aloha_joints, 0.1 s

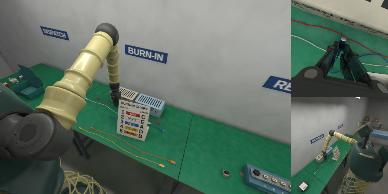R joints 112 7 8 95 -30 -20 43, 747 -218 67, 0 0 -100, -31 -95 0, 15. Torso joints 827. Base. Camera -126 -536 945, 76 4 -65, 10 -99 5
[1.961, 0.127, 0.134, 1.654, -0.520, -0.354, 0.744, 0.13, 0.827, 0.000, 0.000, 0.000]

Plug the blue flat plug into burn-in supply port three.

[1.948, 0.142, 0.146, 1.614, -0.522, -0.385, 0.739, 0.00, 0.826, 0.000, 0.000, 0.000]
